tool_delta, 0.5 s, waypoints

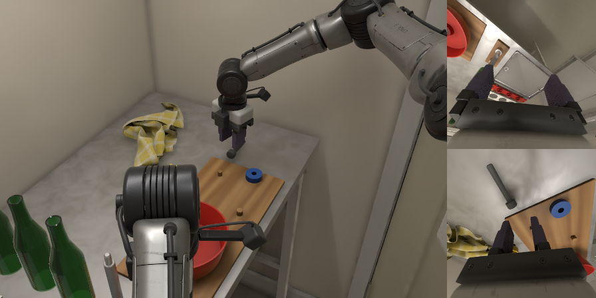R 21 684 931, 0 100 -1, 72 0 -70, 34. L -63 500 338, 0 100 0, 3 0 -100, 94. Camera 769, 0 61 79, 100 0 0

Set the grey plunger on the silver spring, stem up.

R578463530501501470500 L500500500
